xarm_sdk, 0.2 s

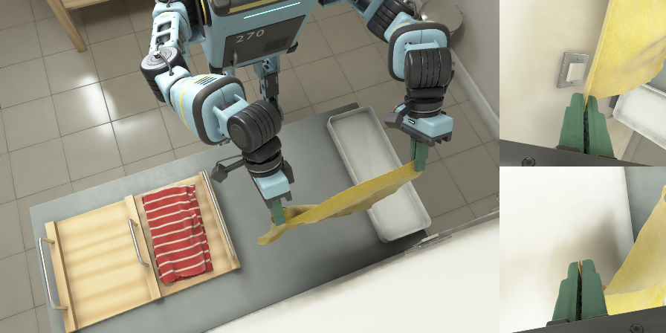R 699 -230 470, 63 5 -77, -77 3 -63, 2. L 697 91 472, 64 -5 -77, -77 -3 -64, 2. Base. Camera 827 -370 1205, -32 16 -94, 35 93 4
right.set_servo_cartesian([699.4, -229.9, 470.0, -140.7, 3.2, -89.8])
right.set_gripper_position(14)
left.set_servo_cartesian([697.2, 91.4, 472.3, -140.0, -3.4, -90.8])
left.set_gripper_position(14)
base.move(0.0, 0.0, 0.0)

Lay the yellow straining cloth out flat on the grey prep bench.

right.set_servo_cartesian([705.5, -232.9, 461.8, -141.6, 2.7, -89.9])
right.set_gripper_position(0)
left.set_servo_cartesian([702.9, 94.4, 463.2, -141.3, -3.4, -90.2])
left.set_gripper_position(20)
base.move(0.0, -0.2, 0.0)
